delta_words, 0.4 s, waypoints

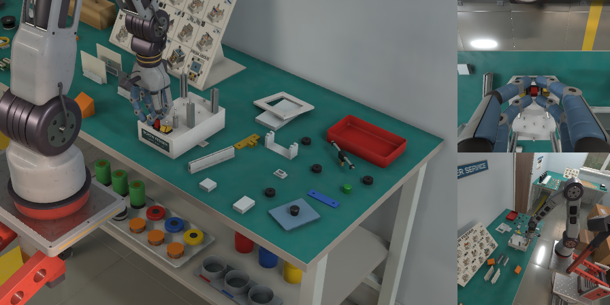R -168 990 1487, 0 100 0, -77 0 63, 5, tips 18 -11 146, 18 10 146, -18 10 146, -18 -10 146. Base. Camera 1100, 1 59 80, 100 -2 0

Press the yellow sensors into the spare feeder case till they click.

R left 1 up 2 near 1 tipaway 0 open 26t500487500i500513500m500513500r500487500 B500500500
